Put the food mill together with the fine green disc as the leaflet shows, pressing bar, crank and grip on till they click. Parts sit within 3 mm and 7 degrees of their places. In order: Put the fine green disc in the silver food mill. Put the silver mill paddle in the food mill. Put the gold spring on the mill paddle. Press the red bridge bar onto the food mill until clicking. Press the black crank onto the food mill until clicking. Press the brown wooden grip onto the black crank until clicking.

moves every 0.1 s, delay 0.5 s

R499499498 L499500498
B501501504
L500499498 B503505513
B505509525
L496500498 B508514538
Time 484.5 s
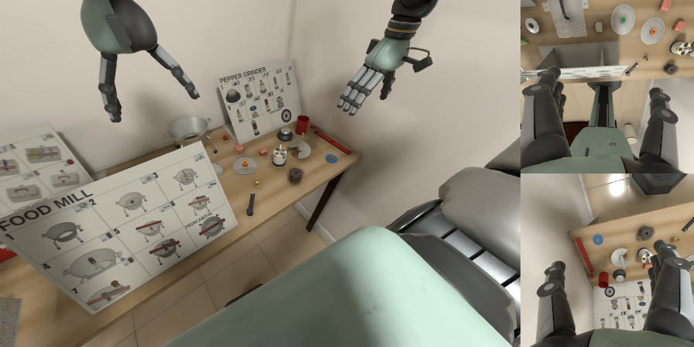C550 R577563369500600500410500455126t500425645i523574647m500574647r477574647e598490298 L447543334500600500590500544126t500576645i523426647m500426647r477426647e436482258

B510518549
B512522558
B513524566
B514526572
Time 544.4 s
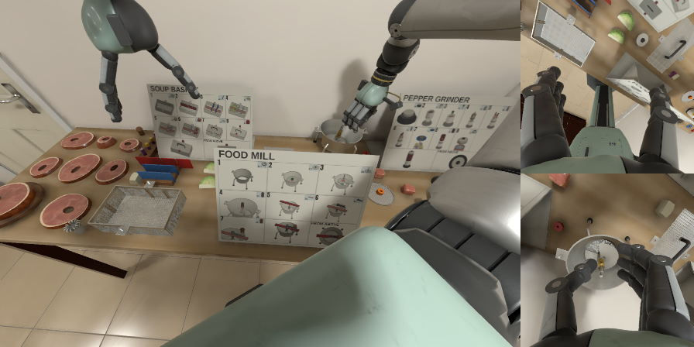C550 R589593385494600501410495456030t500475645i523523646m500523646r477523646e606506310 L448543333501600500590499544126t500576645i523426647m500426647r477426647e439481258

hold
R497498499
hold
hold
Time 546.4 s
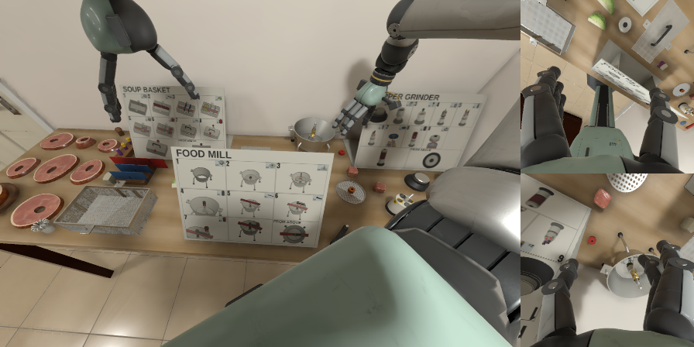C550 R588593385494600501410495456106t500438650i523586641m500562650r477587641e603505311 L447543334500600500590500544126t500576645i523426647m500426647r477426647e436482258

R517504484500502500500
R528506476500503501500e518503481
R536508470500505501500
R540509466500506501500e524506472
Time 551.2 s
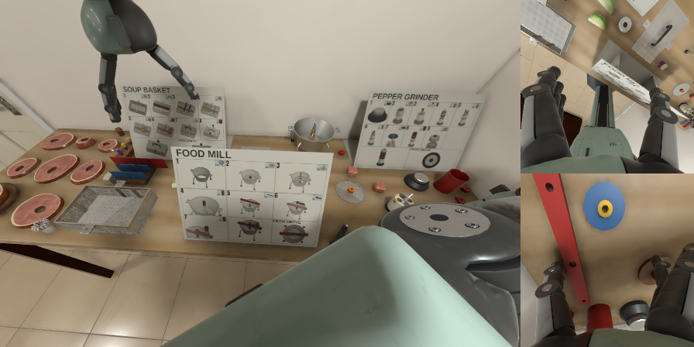C550 R672636309488599500401488502126t500424645i523603629m500574646r477603629e632523264 L447543334500600500590500544126t500576645i523426647m500426647r477426647e436482259

R507496499500501498500t500508500m500490500
R507498499t500506500m500489500
R507499499500500498500t500506500m500488500
R507499498t500507499m500488497
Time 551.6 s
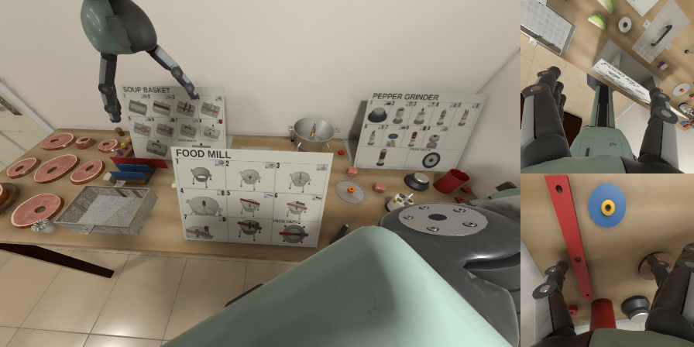C550 R674632309489599500401489503117t500432645i523603629m500566647r477603629e631521263 L447543334500600500590500544126t500576645i523426647m500426647r477426647e436482259

R507499498500501498500t500507500m500489493
R507499499t500508500m500489489
R507499499500501499500t500508499m500490487
R507500499t500509495m500490490
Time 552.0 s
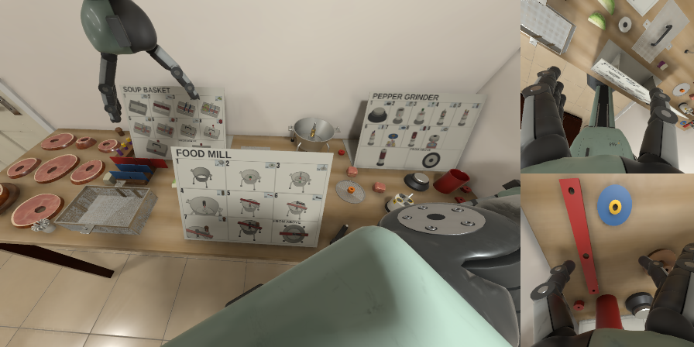C550 R677630309491600500400491504095t500441645i523603629m500554647r477603629e631520264 L447543334500600500590500544126t500576645i523426647m500426647r477426647e436482259

R507500499500500499500t500509492m500491495
R506501498t500509489m500497498
R506501498t500510488m500496500
R505501498t500510491
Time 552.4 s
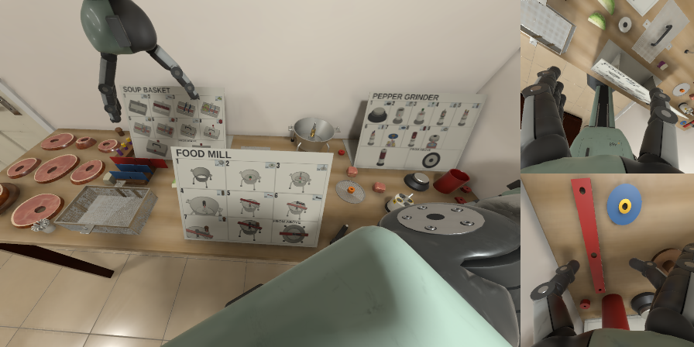C550 R680630309494600500400494505072t500448645i523603629m500538640r477603629e631521265 L447543334500600500590500544126t500576645i523426647m500426647r477426647e436482259

R504500499t500509495
R503500499t500504500
Rt500499503i500499501m500492497r500499501
R499499499t500502500i500500499m500500499r500500499
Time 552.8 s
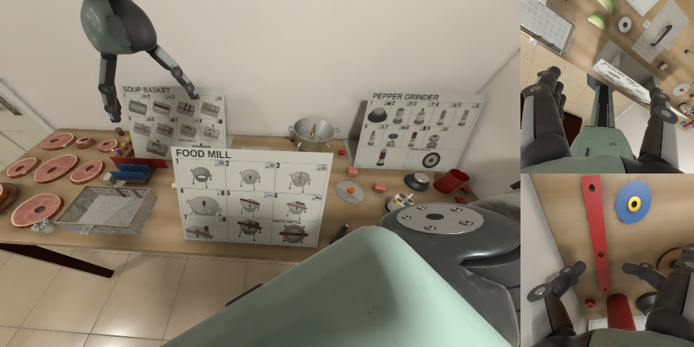C550 R684630309494600500400495505049t500460638i523603629m500527631r477603629e631522267 L447543334500600500590500544126t500576645i523426647m500426647r477426647e436482259

Rt500503499m500502500
hold
Rm500502501r500502498
R499502498i500502498r500502498
